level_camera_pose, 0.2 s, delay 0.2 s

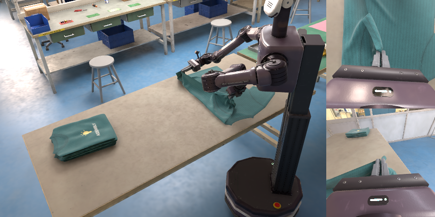R 67 1047 1927, -90 22 -38, -39 0 92, 4. L 357 1073 1582, -19 87 45, 92 0 39, 4. Base. Camera 1147, -4 58 81, 100 8 0
R517762732410522462461500592004 L589768646481587545592500539004 B500500500

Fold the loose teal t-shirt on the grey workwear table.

R524768735408508461461500592000 L589768646481587545592500539000
